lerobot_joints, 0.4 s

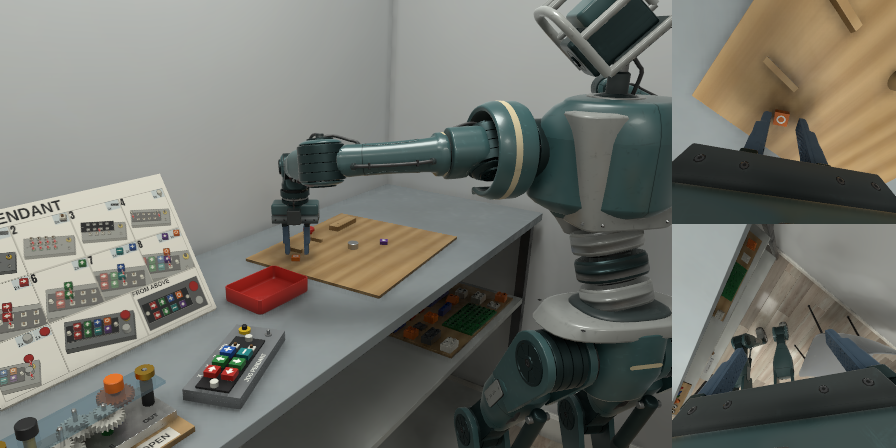R joints 74 52 -55 125 95 -114 71, 358 -212 205, 0 0 -100, 0 -100 0, 110. L joints 49 86 -63 87 -91 76 -13, 376 554 37, 0 -2 -100, -22 -97 2, 35. Torso joints 380. Base. Camera -919 695 549, 93 -17 -33, -18 -98 0
{"right_j1.pos": 74.3, "right_j2.pos": 52.2, "right_j3.pos": -55.2, "right_j4.pos": 124.8, "right_j5.pos": 94.8, "right_j6.pos": -113.7, "right_j7.pos": 70.6, "right_grip.pos": 100, "left_j1.pos": 48.8, "left_j2.pos": 86.3, "left_j3.pos": -62.6, "left_j4.pos": 86.8, "left_j5.pos": -90.7, "left_j6.pos": 76.1, "left_j7.pos": -13.0, "left_grip.pos": 32, "t1.pos": 379.8, "forward.pos": 0.0, "left.pos": 0.0, "turn_left.pos": 0.0}

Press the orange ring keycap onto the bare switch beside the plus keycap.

{"right_j1.pos": 74.3, "right_j2.pos": 52.2, "right_j3.pos": -55.2, "right_j4.pos": 124.8, "right_j5.pos": 94.8, "right_j6.pos": -113.7, "right_j7.pos": 70.6, "right_grip.pos": 100, "left_j1.pos": 48.5, "left_j2.pos": 86.5, "left_j3.pos": -62.9, "left_j4.pos": 87.1, "left_j5.pos": -91.2, "left_j6.pos": 75.2, "left_j7.pos": -12.4, "left_grip.pos": 32, "t1.pos": 379.8, "forward.pos": 0.1, "left.pos": 0.0, "turn_left.pos": 0.0}
